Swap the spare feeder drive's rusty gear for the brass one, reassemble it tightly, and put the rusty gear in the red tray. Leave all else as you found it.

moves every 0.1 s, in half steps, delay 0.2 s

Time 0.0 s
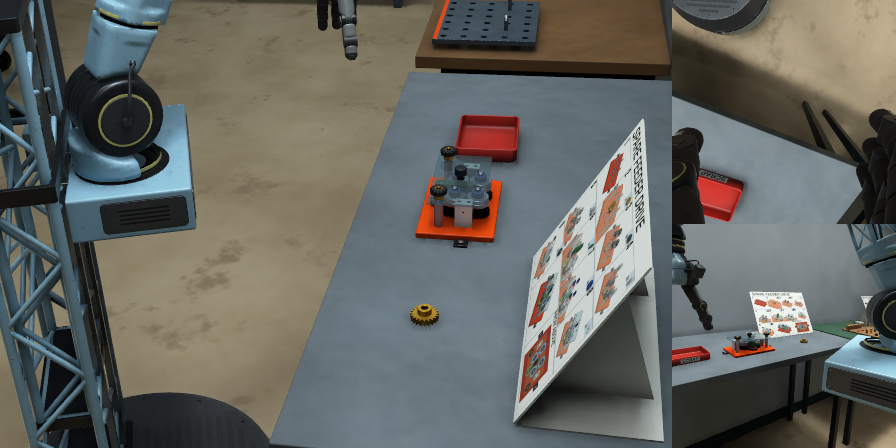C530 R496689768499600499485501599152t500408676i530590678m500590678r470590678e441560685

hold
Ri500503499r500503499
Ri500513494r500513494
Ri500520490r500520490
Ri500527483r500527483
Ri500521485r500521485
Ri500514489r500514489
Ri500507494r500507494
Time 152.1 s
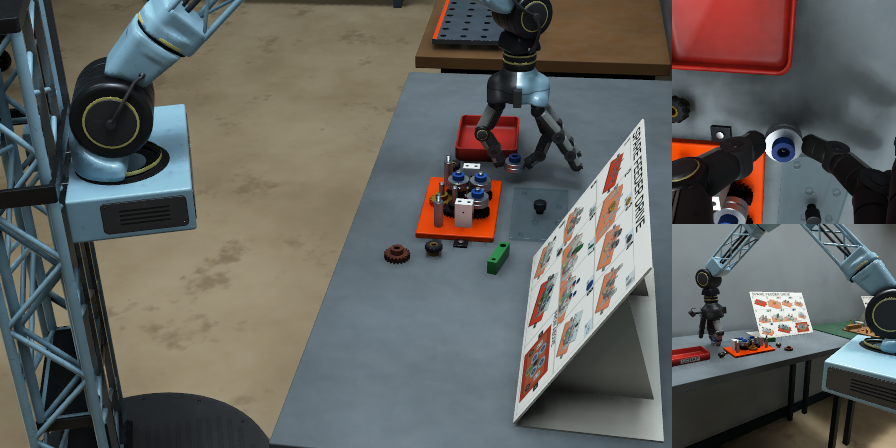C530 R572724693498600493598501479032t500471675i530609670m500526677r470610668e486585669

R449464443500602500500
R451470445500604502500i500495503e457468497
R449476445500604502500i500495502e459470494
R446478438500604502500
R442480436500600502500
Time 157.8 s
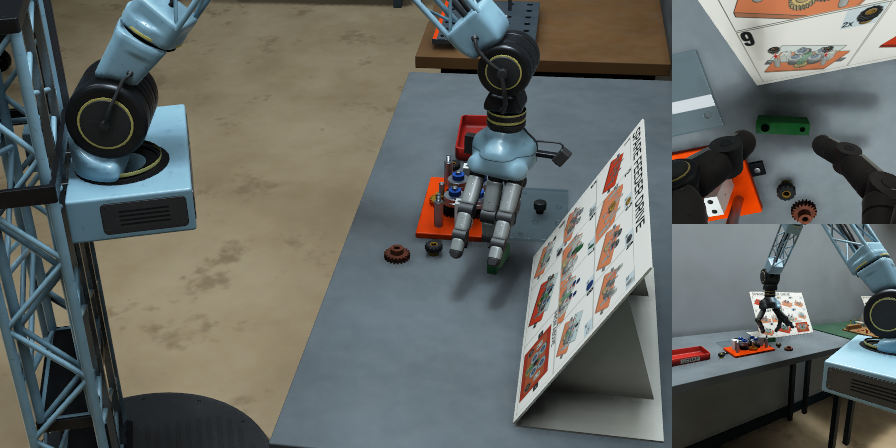C530 R555720621498600498455497411058t500458676i530623658m500540678r470624657e474575653

R500510500
R500510500
R498510500
R500510500t500499500
R500510500
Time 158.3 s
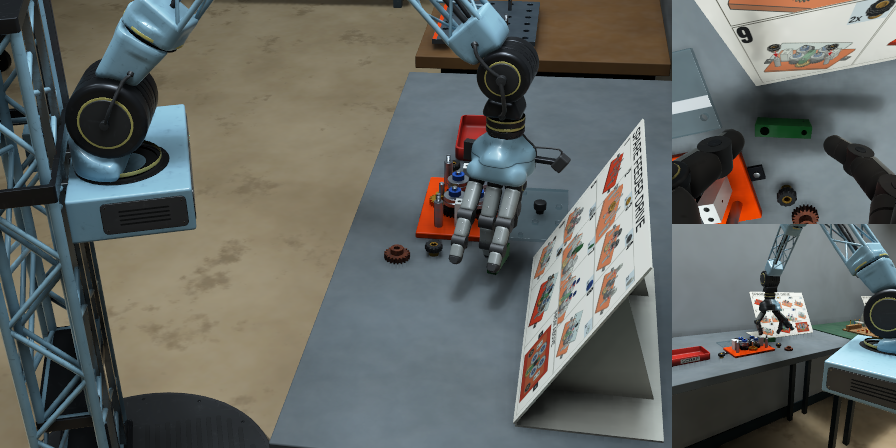C530 R555722621498600498455497411078t500448676i530623658m500550678r470624657e475576653

R500512500
R498520500
R498526500
R500526500
R500520500
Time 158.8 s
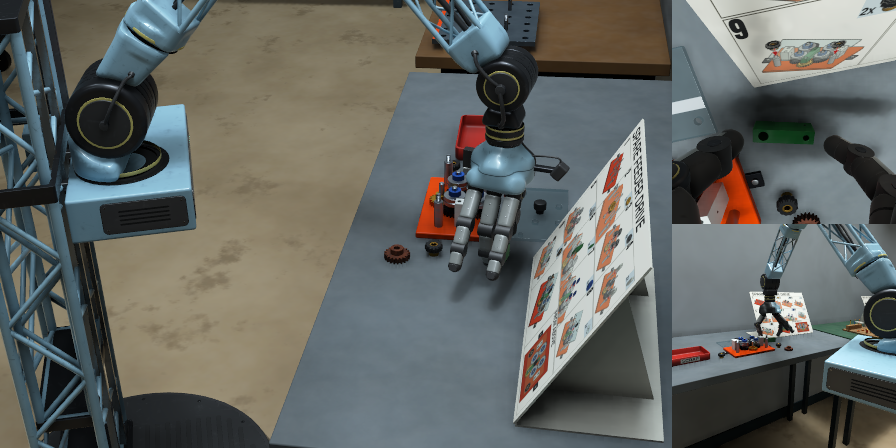C530 R555727621498600498455497411079t500448676i530623658m500550678r470624657e477577653

R500510500
hold
R500500500
hold
Rt500502500m500498500
Rt500505500m500495500
Rt500508500m500492500
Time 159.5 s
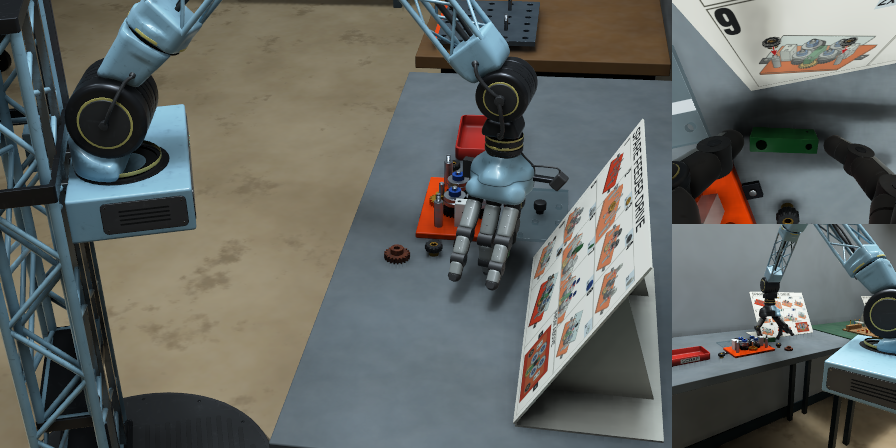C530 R555730621498600498455497411079t500448676i530623658m500550678r470624657e480579653

Rt500511500m500490500
Rt500506500m500494500
Rt500505499i500500499m500493499r500499502
R500500500500502500500t500510498i500497502m500482496r500495505
Rt500517496i500494505m500473493r500493506
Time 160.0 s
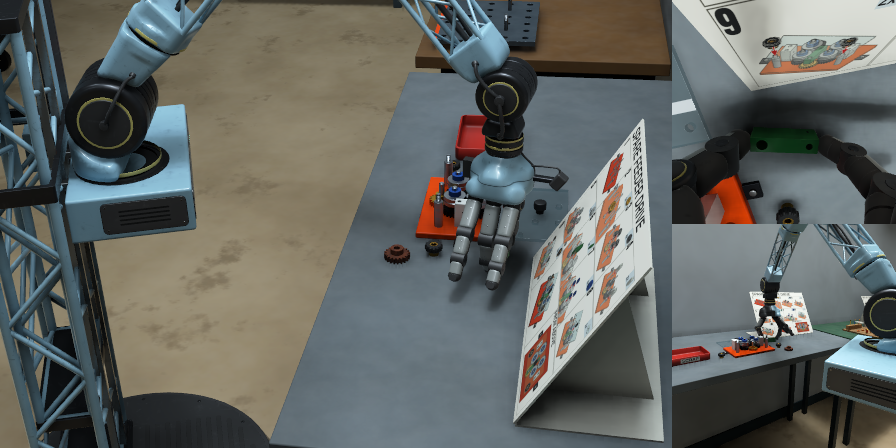C530 R555730621498600498455497411064t500456676i530623658m500543679r470624657e480579653

R500498500t500517496i500494505m500473493r500493506
R500488500t500519496i500495504m500471493r500492506
R500476502500498500500i500495503r500492506
R496460515500488500500i500496503r500492506
R490446530500474500500i500497502r500492505
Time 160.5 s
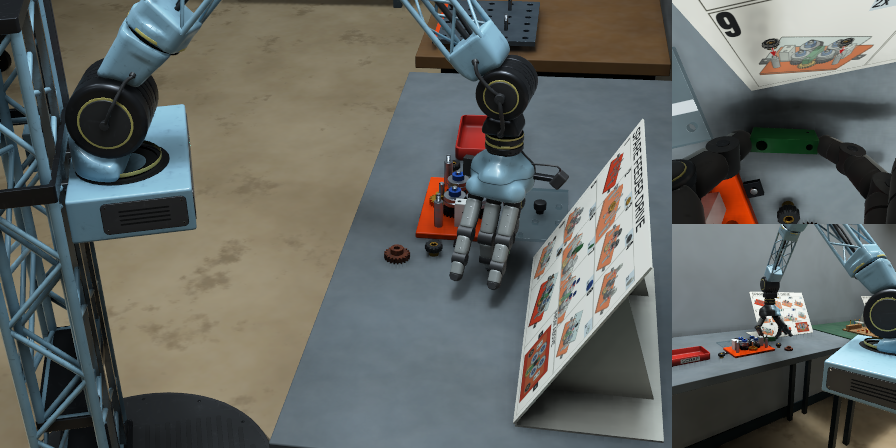C530 R555729621498600498454497411061t500457676i530612667m500541678r470615665e479579653

R486440551500446500500i500496503r500493504
R480446568500420500500i500498501
R479456572500404500500r500494503
R478464570500398500500r500494503
R480472568500396502500i500497502r500494503
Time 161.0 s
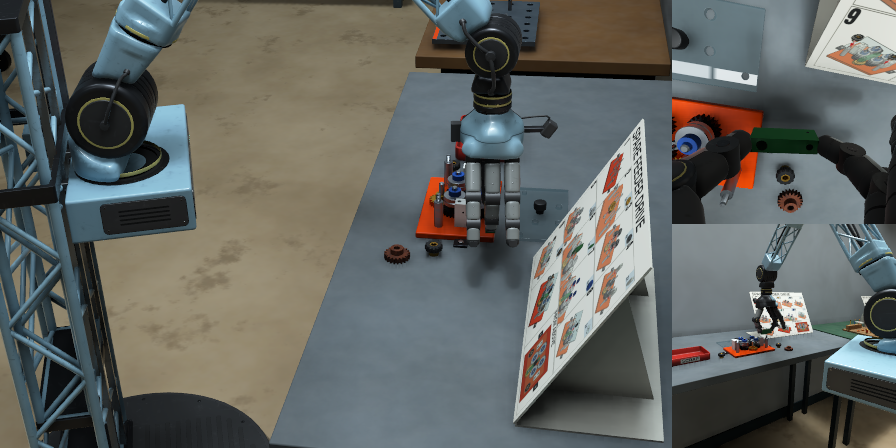C530 R552715633500600497500497400061t500457676i530607671m500541678r470604672e468571655

R480476570500396502500i500496502r500495502
R479478574500398502500
R476482579500402502500i500498501r500497501e472486490
R476488581502418502500i500496502r500498501
R477496576502440502500
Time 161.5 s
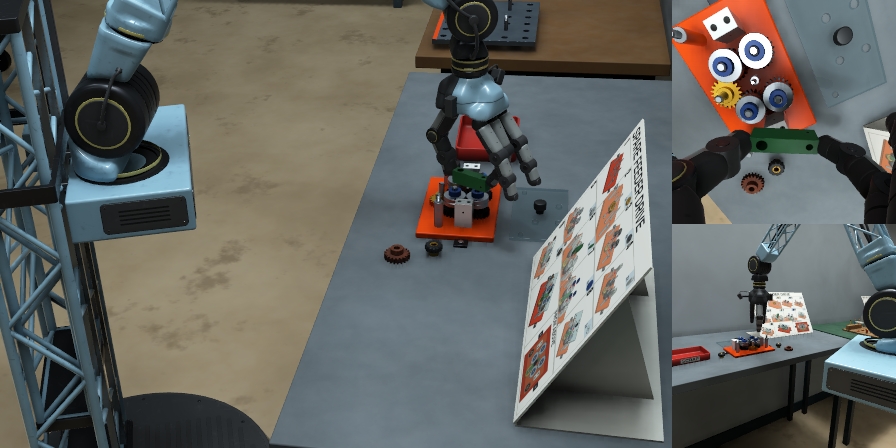C530 R546708652502600498582497443061t500457676i530603673m500541678r470596676e457564654

R483506557500466502500
R491512534500486502500i500497501
R498512510
R500504502502500500500
Ri500497501
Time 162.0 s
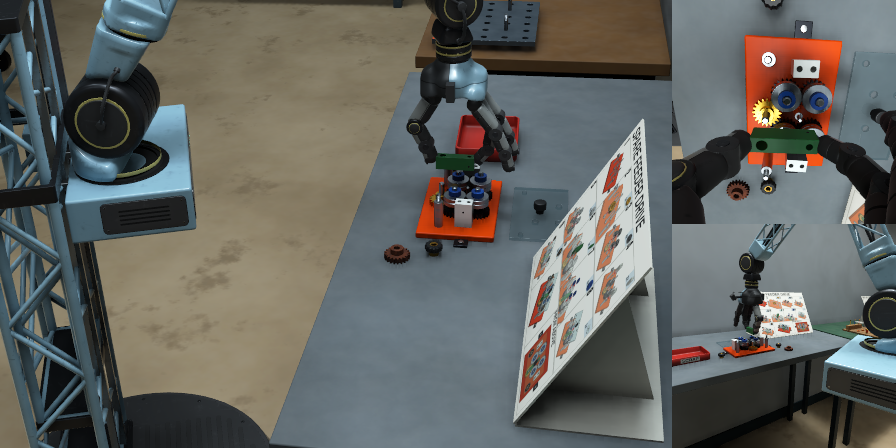C530 R541709667501600499598499479060t500457676i530598675m500541678r470595676e454563654

hold
R500504500
R498516500
R498528502
R498534502
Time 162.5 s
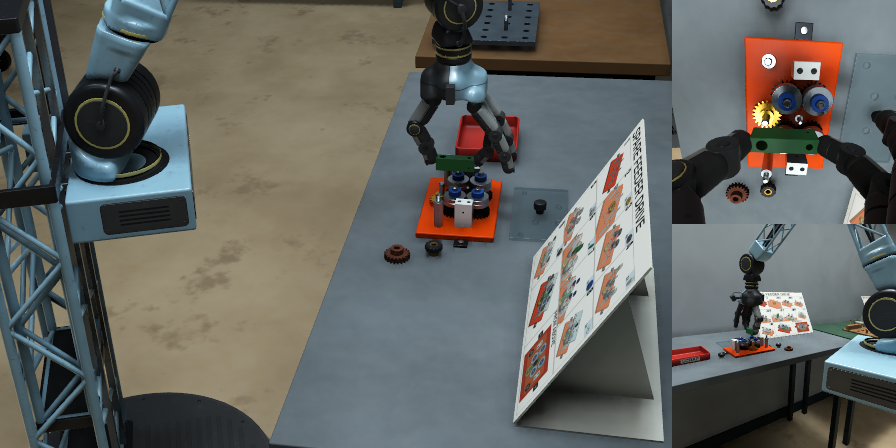C530 R541709667501600499598498479060t500457676i530595676m500541678r470594676e455563654

R498532500498502502500
R498530500
R500530500500500500500
R500528500
R500522500
